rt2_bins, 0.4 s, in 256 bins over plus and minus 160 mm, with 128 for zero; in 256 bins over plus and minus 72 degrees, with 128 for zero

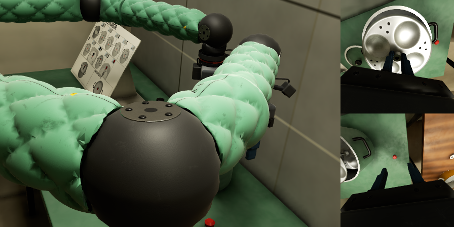R 713 -416 1031, 0 0 -100, 0 -100 0, 56. L 776 -177 1010, 0 0 -100, -52 -85 0, 21. Base. Camera 190 -975 1485, 46 76 -46, 87 -48 7

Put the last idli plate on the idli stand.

0 128 128 128 128 128 128 126 129 127 105 128 128 128 254 128 128 128
